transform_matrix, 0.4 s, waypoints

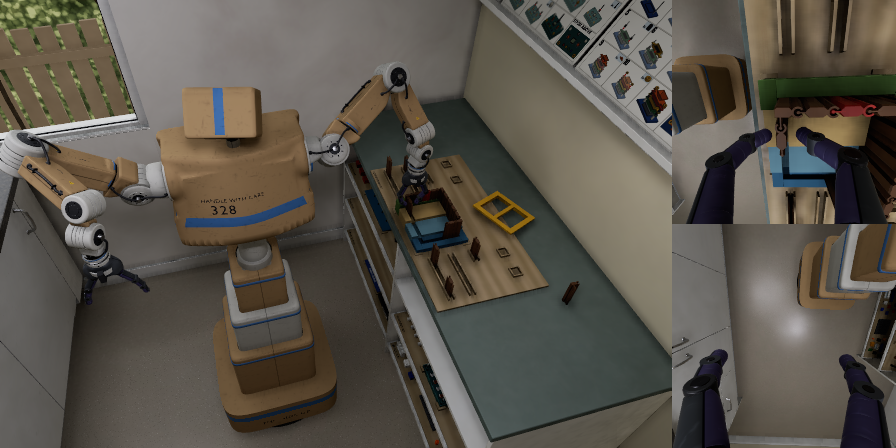R 254 -381 269, 0 0 -100, 0 100 0, 126, tips 0 -74 146, 0 74 147. L -26 588 99, 1 -3 -100, 1 100 -3, 27, tips 0 22 146, 0 -22 146. Base. Camera 1192 -23 1390, -67 18 -72, 27 96 -1
right matrix: -1.000 0.000 -0.002 0.254 0.000 1.000 0.000 -0.381 0.002 0.000 -1.000 0.269; gripper: 0.126; thumb: 0.000 -0.074 0.146; index: 0.000 0.074 0.147
left matrix: -1.000 0.006 0.011 -0.026 0.006 1.000 -0.031 0.588 -0.011 -0.030 -0.999 0.099; gripper: 0.027; thumb: 0.000 0.022 0.146; index: 0.000 -0.022 0.146
base: 0.000 0.000 0.000

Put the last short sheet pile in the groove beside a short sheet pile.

left matrix: -1.000 0.006 0.011 -0.025 0.006 1.000 -0.030 0.589 -0.011 -0.030 -0.999 0.135; index: 0.000 -0.021 0.146
